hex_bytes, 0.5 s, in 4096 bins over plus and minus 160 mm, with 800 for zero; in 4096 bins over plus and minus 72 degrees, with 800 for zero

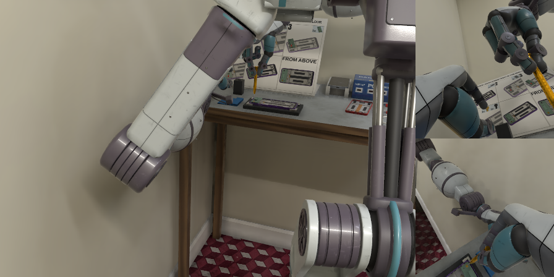R 167 308 1399, -2 100 -4, -98 -2 -18, 0, tips 22 49 153, 25 67 154, 9 56 79. L 85 352 1495, 44 36 82, 4 91 -42, 12, tips 22 -35 154, 23 -82 155, 9 -54 92. Base. Camera 1254, 1 37 93, 100 -3 0

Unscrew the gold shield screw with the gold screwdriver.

7F57FF8188028017C2FFF800800800800800800800800800800800800800800800E46800800800800800800800800800800800800
